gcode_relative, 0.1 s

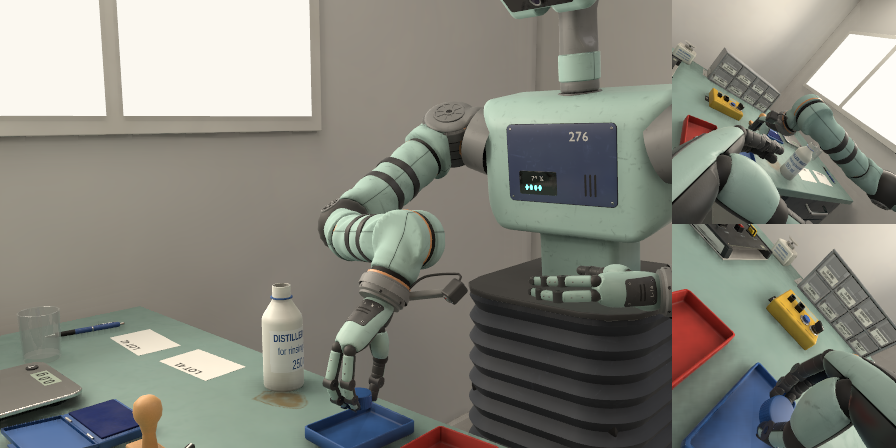R 568 -1 49, 0 -1 -100, 100 -4 0, 23, tips 13 20 104, 20 54 105, 5 57 105. L 315 118 169, -12 -99 -5, -99 12 5, 81, tips 13 11 103, 18 -89 104, 4 -89 105. Camera 1099 522 365, -68 -72 -14, -72 69 -2

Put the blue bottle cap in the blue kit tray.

T1 G91 G1 X-0.2 Y0.4 Z-4.8 A0.0 B0.0 C0.0 S7.9
